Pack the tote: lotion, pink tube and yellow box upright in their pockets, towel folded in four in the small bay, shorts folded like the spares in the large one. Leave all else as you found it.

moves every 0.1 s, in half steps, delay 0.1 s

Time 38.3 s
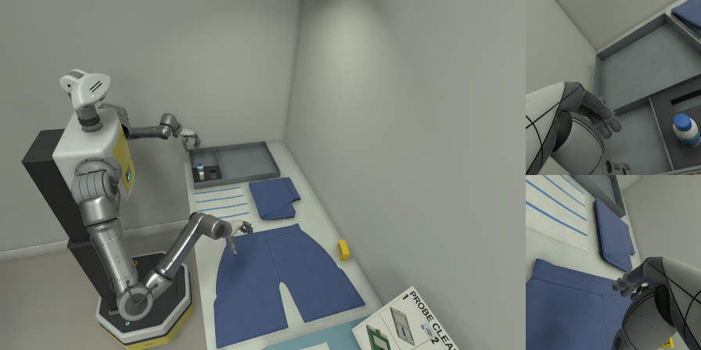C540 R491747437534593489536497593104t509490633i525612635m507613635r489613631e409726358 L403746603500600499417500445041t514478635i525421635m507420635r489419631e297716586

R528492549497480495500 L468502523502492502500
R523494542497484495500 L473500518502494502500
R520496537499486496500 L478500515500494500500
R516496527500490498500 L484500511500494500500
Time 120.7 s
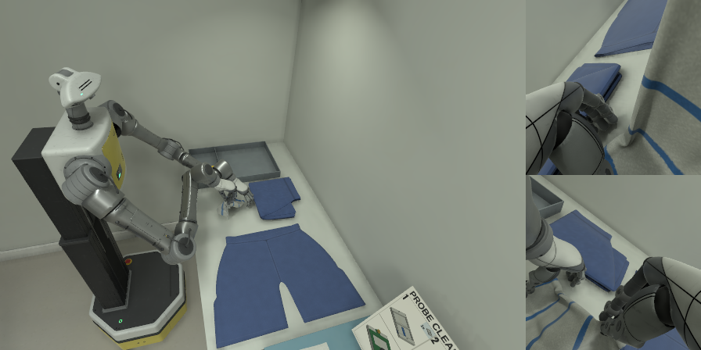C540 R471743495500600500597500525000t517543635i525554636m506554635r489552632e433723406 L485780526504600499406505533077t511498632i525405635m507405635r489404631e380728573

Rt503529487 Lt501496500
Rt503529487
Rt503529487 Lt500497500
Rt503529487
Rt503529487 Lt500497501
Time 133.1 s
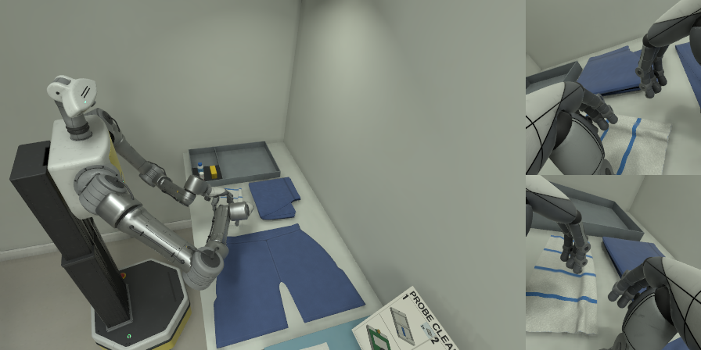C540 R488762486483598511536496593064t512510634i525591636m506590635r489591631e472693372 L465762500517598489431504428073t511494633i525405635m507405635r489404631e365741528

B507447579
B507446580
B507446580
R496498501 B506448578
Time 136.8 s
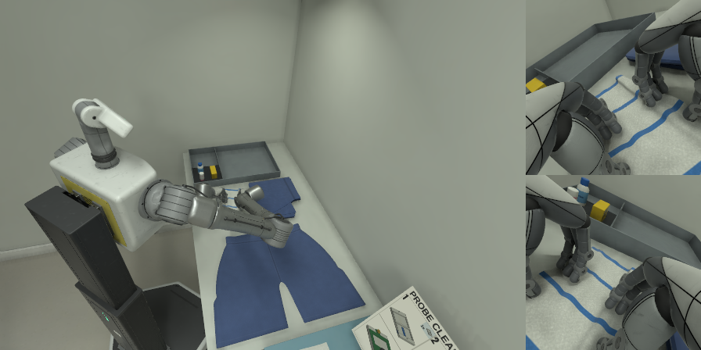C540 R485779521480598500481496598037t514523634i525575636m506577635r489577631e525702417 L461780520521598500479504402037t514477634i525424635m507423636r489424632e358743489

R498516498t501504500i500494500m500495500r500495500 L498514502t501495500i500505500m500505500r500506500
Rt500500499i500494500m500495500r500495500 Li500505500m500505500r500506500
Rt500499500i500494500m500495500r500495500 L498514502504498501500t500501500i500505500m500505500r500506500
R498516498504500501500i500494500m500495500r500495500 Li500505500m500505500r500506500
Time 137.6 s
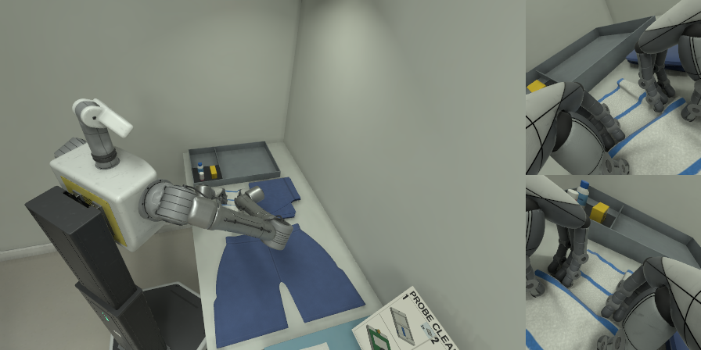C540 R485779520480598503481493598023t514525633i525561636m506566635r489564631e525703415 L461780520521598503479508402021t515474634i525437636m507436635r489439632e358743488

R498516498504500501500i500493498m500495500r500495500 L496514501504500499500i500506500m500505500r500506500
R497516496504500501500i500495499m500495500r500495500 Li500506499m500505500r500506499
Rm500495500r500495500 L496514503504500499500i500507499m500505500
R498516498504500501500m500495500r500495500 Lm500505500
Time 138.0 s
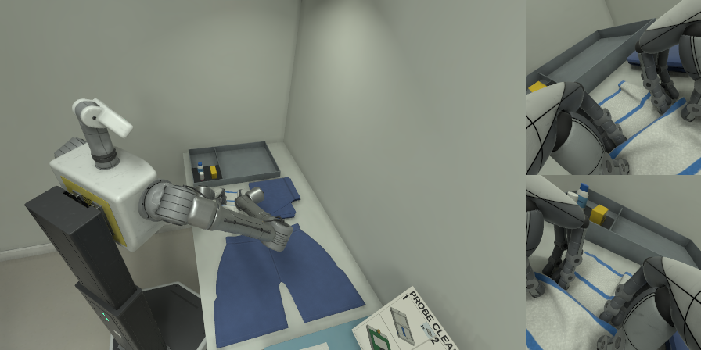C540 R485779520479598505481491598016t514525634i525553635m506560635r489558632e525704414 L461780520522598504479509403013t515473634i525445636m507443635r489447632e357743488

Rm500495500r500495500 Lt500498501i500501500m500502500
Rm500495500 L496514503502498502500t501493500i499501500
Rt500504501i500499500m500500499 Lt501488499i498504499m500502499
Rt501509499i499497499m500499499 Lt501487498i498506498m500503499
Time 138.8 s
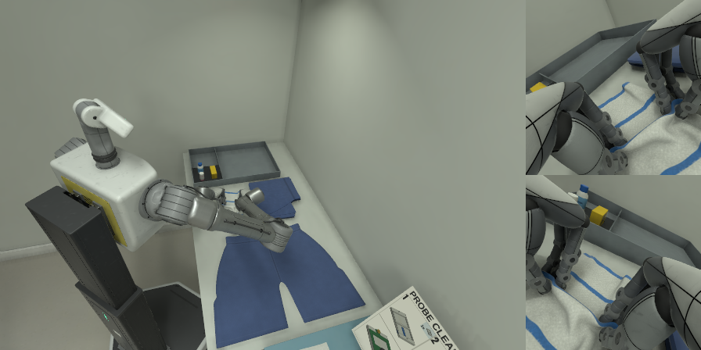C540 R485780521479598506481490598001t516534633i524550634m506552634r489550631e525705414 L461780520522597506480511403000t516466634i525449635m507449634r489449631e357743488

Rt500507499 L496514499t501490498m500503499
Rt500507499 L496514499500500500500t501490498
Rt500508498i499494497m500497499 Lt501489497
R495508497t501515495i498491496m499495498 L496508501t502482495i497510496m499505498
R495500497498502500500t501517494i497489495m499494498 L496500501498500500500t502480493i496511495m499506497
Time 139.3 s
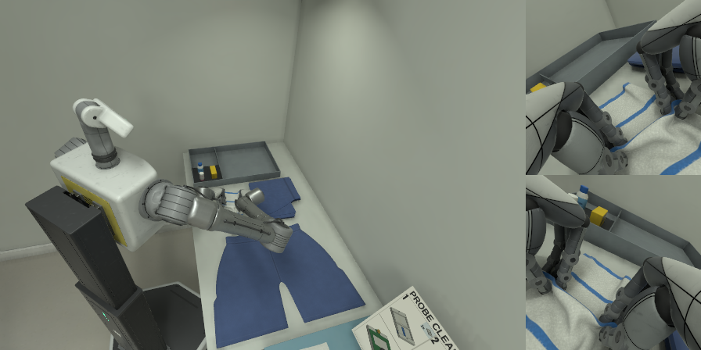C540 R485780521479598507481489598000t516535633i524550634m507552634r489550631e525705413 L461780520522597507480511403000t516465634i525449635m506449635r489449631e357743488

R496490499t501517495 L494490499t502480493
R496476499498500500500t501517494 L494478499498500500500t502480493i497512495m500506497
R495466497498498500500t501516495i498490496 L493468497498500500500t502480493i498513494e504494509
R495464497498498498500t500510497i499493497m500496498 L495464497496498501500t502480493e508492511
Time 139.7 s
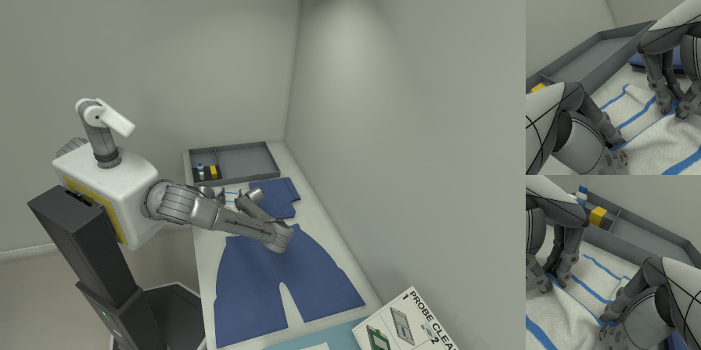C540 R485778521479598505482491598000t516535633i524550634m506551635r489551631e525704413 L461778520521598505479510403000t516464634i525448635m505450635r489449631e357744488

R495468497496498499500t500507499i499496498m500497499 L495468497t502480493i495511495
R493470497t500509498i498496498 L496470499498498500500t502480493i498513494
R496474499498498500500t501512497i498495498m500496498 L494474499498498500500t502480493
R496482499t501508498i499497499m500497499 L494482499t502480493
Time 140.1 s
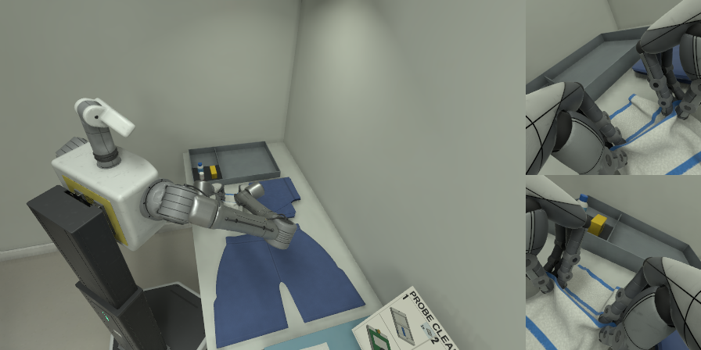C540 R484770520479598503480493598000t516534634i525548634m506550635r489551631e528698414 L460770520521598503481507402000t516464634i526449635m506450635r489449631e358743489

R496490499t501508498 L496490499t502480493i494510495
Rt500508498 Lt502480493
Rt500508498 Lt502480493
Rt500508498 Lt502480494i496513495
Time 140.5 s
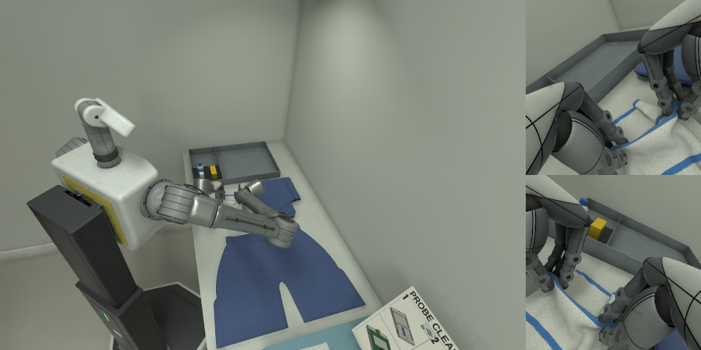C540 R484768520479598503480493598000t516535634i525549634m506550636r489551631e529698414 L460768520521598503481507402000t516463633i525448635m506449635r489449631e359742489

Rt500508498 Lt502481493
Rt500508498 Lt502481493
Rt500508498 Lt502481493
Rt500508498 L496500501t502481493
Rt500508498 Lt502481493
Rt500508498 Lt502481493
Rt500508498 L496498499t502481493
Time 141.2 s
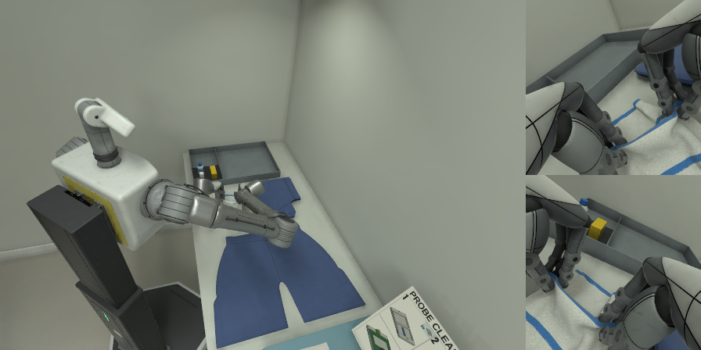C540 R484768520479598503480493598000t516535634i525550634m506550636r489551631e529698414 L460769520521598503481507402000t516463634i524447635m506449635r489449631e358742489

Rt500508498 Lt502481493
R498494498t500508498 L496494499t502481493
R498486500t500508498 L498486498t502481493
R496476501502498500500t500508498 L498478498502498500500t502481493
R496466499504498499500t500508498 L497470496504498499500t502481493
R495460497504498499500t500508498 L495460495504498499500t502481493
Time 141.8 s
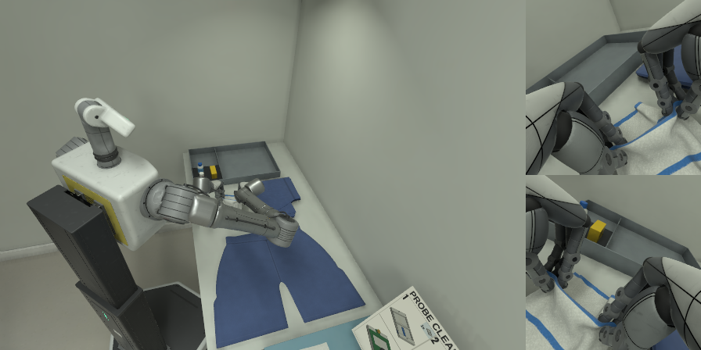C540 R484766520479598503479492598000t516535634i525550634m506550636r489551631e529696414 L460766520521598504482507402000t516463634i524447635m506449635r489449631e359742489

R495452497504498499500t500508498 L495452495504498501500t502481493e515492511
R494446499504498499500t500508498 L495446495504498501500t502481493e519490514
R494440499504496499500t501510497i498495498m500497498 L493444497504498501500t502481493e521490512
R490438502504496501500t501512496i497494497m500496497 L489442498504496501500t502481493e518490511
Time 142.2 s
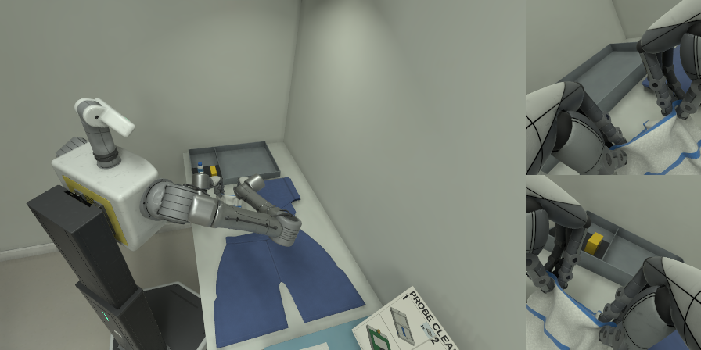C540 R483756520479598506478489597000t516535634i525550634m506550636r489551631e531692412 L459757519521598507483511402000t516463634i524447635m506449635r489449631e361741491

R482440504506496501500t501514495i497493497 L484442499506496501500t502481493
R475444507506496501500t501516495i497491496m499495497 L476446503506496501500t502481493
R466450511506492501500t501511497i498493497m499496498 L468450504507492503500t502481493
R460456516506488501500t500509498i499494498 L462456506507488503500t502481493
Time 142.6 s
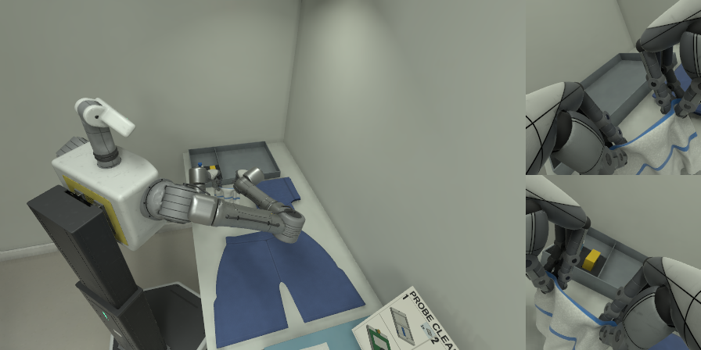C540 R479743521479597510475485596000t516536633i525550634m506551635r489551631e534686413 L455743520520597512486515402000t516463634i524447635m506449635r489449631e364740493

R457462519508488500500t500507498i499495498m500497499e500486531 L457460509508488500500t502481493
R451464520509488502500t500507498 L453464512508490500500t502481493
R449466519507488503500t500508497 L452466514507490503500t502481493
R451468520506488501500t500508498 L452466514507488503500t502481493
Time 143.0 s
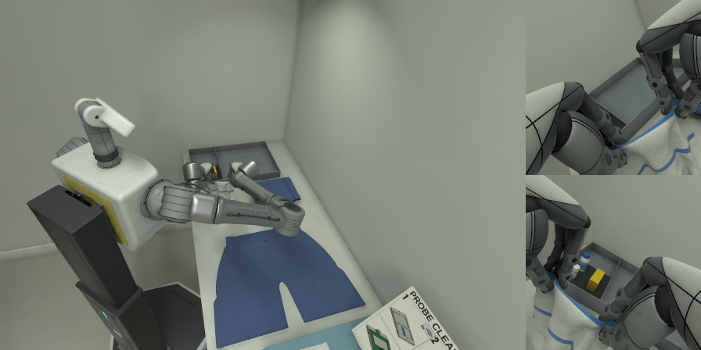C540 R471736525477597513467480592000t516535634i525550634m506551635r489551631e533685418 L448736522519597518493520402000t516463634i524447635m506449635r489449631e363740494

R453468520506490501500t500508498 L453468512507488503500t502481493e498506488
R455470519506490501500t500508498 L455470509507490503500t502481493e501514467
R459472517506492501500t500508498 L459472508507490503500t502481493e506514460
R464474515506492501500t501509497 L465474507506490501500t502481493e506510468
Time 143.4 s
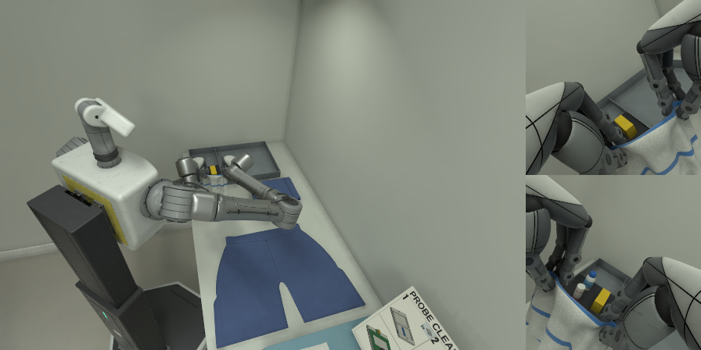C540 R461729530475596515460476588000t516535634i525550634m506551635r489551631e532684425 L438729525516596524501524403000t516463634i524447635m506449635r489449631e362741491

R470478512504494501500t501509498 L471480506506492501500t502481493e503508477
R474482512504494501500t501510497i498495498m500497498 L475484505504494501500t502481493e503506485
R479486508t501510497 L478488504502496502500t502481493e502502491
R485488505502498500500t500508498i499496498 L484492503t502481493e501500496
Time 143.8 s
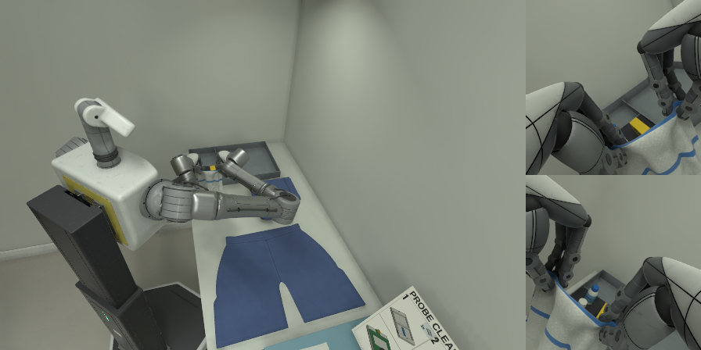C540 R455725533474595518456472585000t516535634i525550634m507551635r489551631e530684430 L432725527514595528506528404000t516463634i524447635m506449635r489449631e363743485

Rt500508498 L492496502502498502500t502481493
Rt500508498 Lt502481493
Rt501508498 L498498498t502481493
Rt501508498 Lt502481493
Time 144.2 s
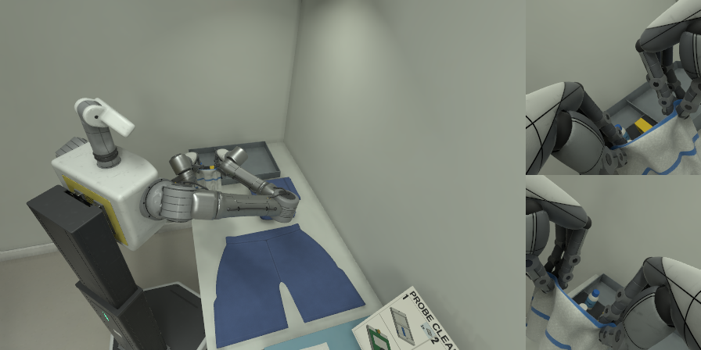C540 R453723534474595518455472585000t516534634i525549634m507551635r489551631e530684432 L430724527512595529507529405000t516463634i524447635m506449635r489449631e363743485

Rt501508498 Lt502481493
Rt501508498 Lt502481493
Rt501509498 Lt502481493
Rt501509498 Lt502481493
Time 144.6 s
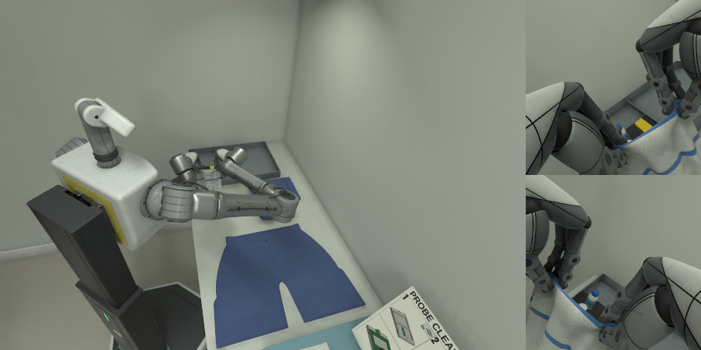C540 R453723534474595518455471585000t516534634i525549634m507551635r489551631e530684432 L430724527512595530507529405000t516463634i524447635m506449635r489449631e363743485

Rt501509498 Lt502481493
Rt501508498 Lt502481493
Rt501508498 Lt502481493
Rt501508498 Lt502481493
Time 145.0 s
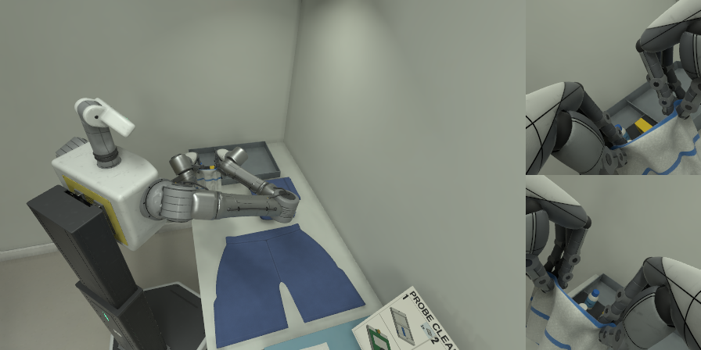C540 R453723534474595518456471585000t516534634i525549634m507551635r489551631e530684432 L430724527512595530507529405000t516463634i524447635m506449635r489449631e363743485

R498490500t501509498e500488502 L496490499t502481493e500492500
R498476500t501509498e500474502 L496476499t502481493e500478500
R498466498t501510497e500466502 L498466498t502481493e498466500
R498468498t501512496i498495498m499496498e498468502 L498470498t502481493e498468500
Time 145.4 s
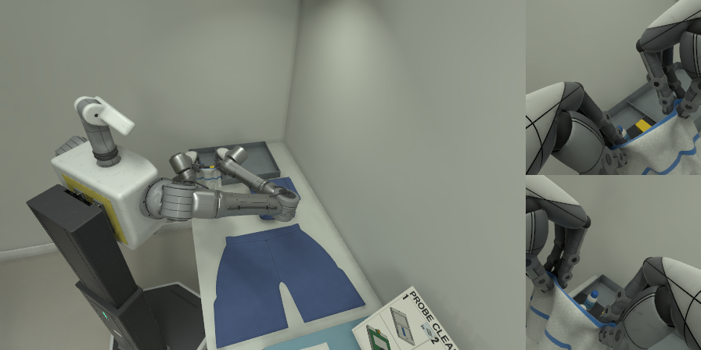C540 R453721534474595518456471585000t516535634i525549634m507551635r489551631e530682432 L430722528512595530507529405000t516463634i524447635m506449635r489449631e363741485

R498482498t501514496i497494498 L496482499t502481493e498482500
Rt501510497i498496498m499497498 L496494499t502481493e498496502
Rt500508498i499496498m500497499 Lt502481493
Rt501509497i499494497 Lt502481493
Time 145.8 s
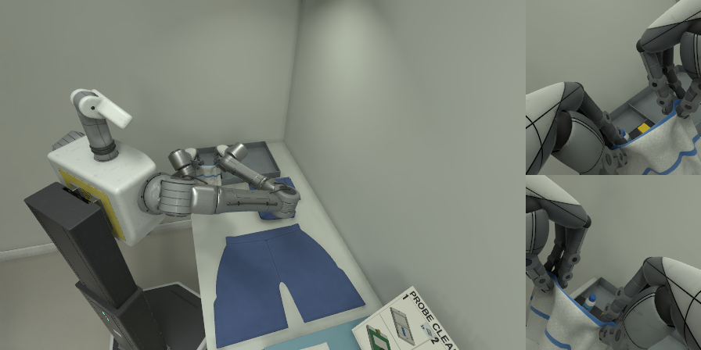C540 R453717534474595518455472585000t516536634i524551635m506551635r489551631e530678432 L430718527512595530507529405000t516463634i524447635m506449635r489449631e363737484

Rt500507498i498495498 Lt502481493
Rt500507498 Lt502481493
Rt500507498 Lt502481493
Rt500507498 Lt502481493 B503503500
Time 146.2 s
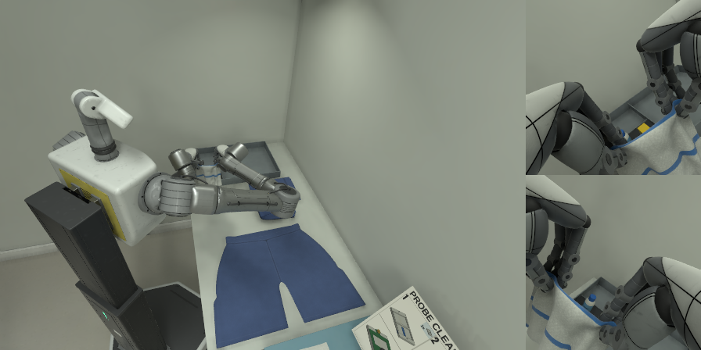C540 R454717534474595518455471585000t516536634i525551635m507551636r489551631e530678432 L430718527512595530507529405000t516463634i524447635m506449635r489449631e363737485

Rt500507498 Lt502481493 B510510500
Rt500507498 Lt502481493 B519519500
Rt500507498 Lt502481493 B527527501
Rt500507498 Lt502481493 B535534501
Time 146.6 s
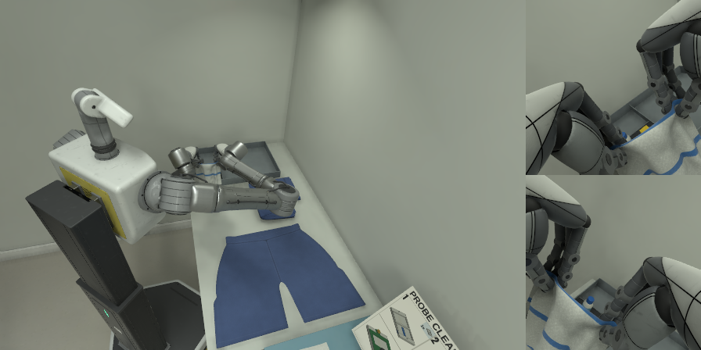C540 R452717541474595519456471585000t516536634i524551635m507551636r489551631e526678442 L428717534512595530507529405000t516463634i524447635m506449635r489449631e359737495

Rt500507498 Lt502481493 B541540500
Rt500507498 Lt502481493 B544544500
Rt500507498 Lt502481493 B545546500
Rt500507498 Lt502481493 B545545501
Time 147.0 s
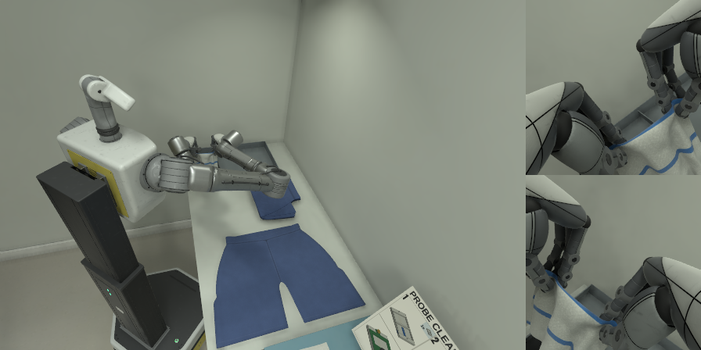C540 R445717563474595518455472585000t516536634i524551635m507551636r489551631e521678460 L422718556512595530507529405000t516463634i524447635m506449635r489449631e354737513

Rt500507498 Lt502481493 B544543501
Rt500507498 Lt502481493 B540539500
Rt500507498 Lt502481493 B534534500
Rt500507498 Lt502481493 B527527501
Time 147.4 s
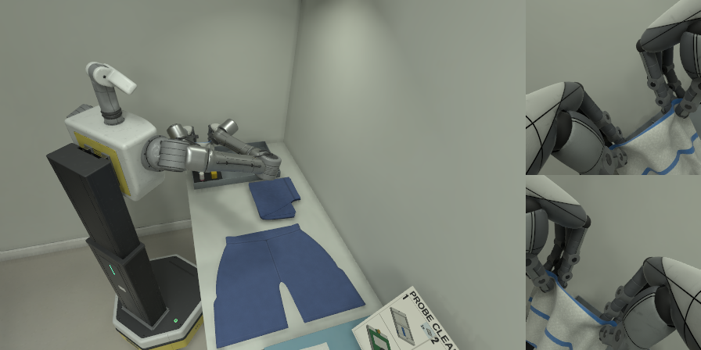C540 R438717588474595518455472585000t516536634i524551635m507551636r489551631e514678485 L414718581512595529507529404000t516463634i524447635m506449635r489449631e347737538

Rt500507498 Lt502481493 B518518500
Rt500507498 Lt502481493 B509509500
Rt500508498 Lt502481493
Rt500507498 Lt502481493
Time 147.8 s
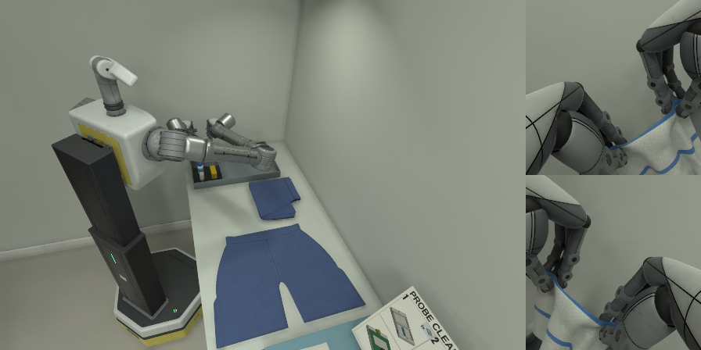C540 R434717599474595518455472585000t516536634i524551635m507551636r489551631e511678496 L410718593513595529507528404000t516463634i524447635m506449635r489449631e343737549

Rt500508498 L502498498500500500500t502481493
Rt500507498 Lt502481493
Rt500507498 Lt502481493
Rt500507498 L494500501t502481493
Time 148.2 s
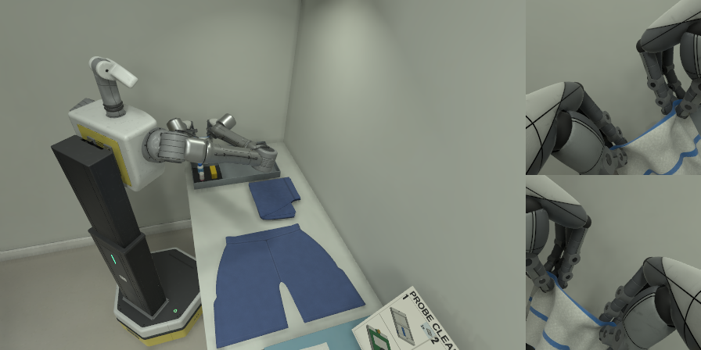C540 R434717598474595518455471585000t516536634i524551635m507551636r489551631e511678497 L411717592512595530507529405000t516463634i524447635m506449635r489449631e344737549

Rt500507498 Lt502481493
R497496496t500507498 Lt502481493
Rt500507498 Lt502481493
Rt500507498 Lt502481493
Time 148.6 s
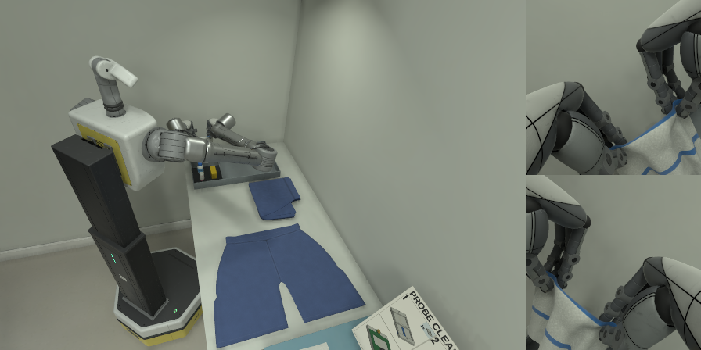C540 R434717599474595518455471585000t516535634i524551635m507551636r489551631e511678497 L411718592512595529507529404000t516463634i524447635m506449635r489449631e343737549

Rt500507498 Lt502481493
Rt500507498 Lt502481493
Rt500507498 Lt502481493
Rt500507498 Lt502481493
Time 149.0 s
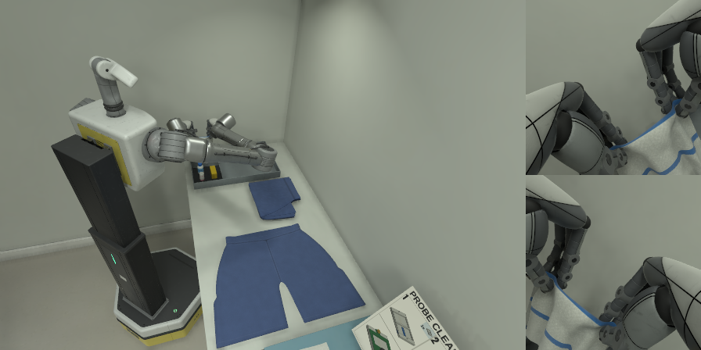C540 R434717599474595518455472585000t516535634i524551635m507551636r489551631e511678497 L411718592512595529507529404000t516463634i524447635m506449635r489449631e343737549

Rt500507498 Lt502481493
Rt500507498 Lt502481493
Rt500507498 Lt502481493
Rt500507498 Lt502481493
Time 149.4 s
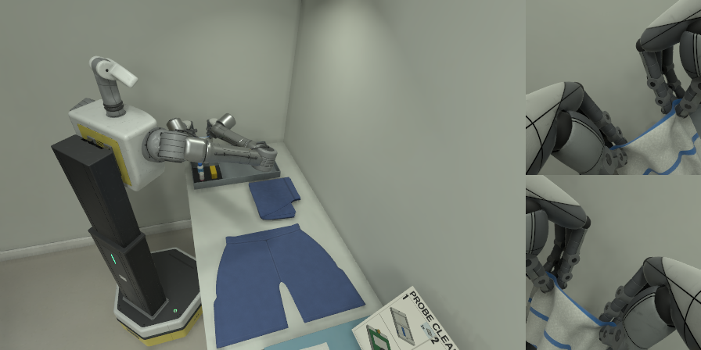C540 R434717599474595518455471585000t516535634i524551635m507551636r489551631e511678497 L411718592512595529507529404000t516463634i524447635m506449635r489449631e343737549

Rt500507498 Lt502481493
Rt500507498 Lt502481493
Rt500507498 Lt502481493
Rt500507498 Lt502481493
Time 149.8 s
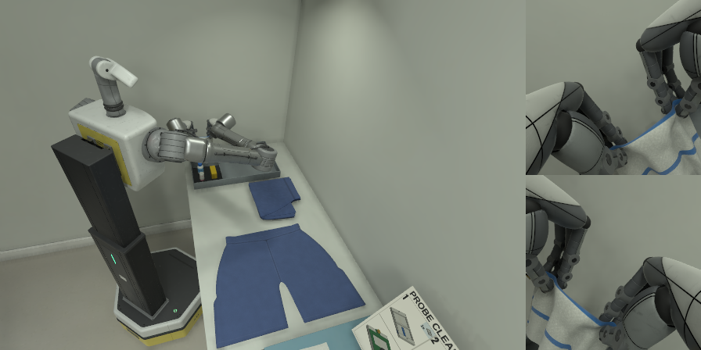C540 R434717599474595518455471585000t516535634i524551635m507551636r489551631e511678497 L411718592512595529507529404000t516463634i524447635m506449635r489449631e343737549

Rt500507498 Lt502481493
Rt500507498 Lt502481493
Rt500507498 Lt502481493
Rt500507498 Lt502481493
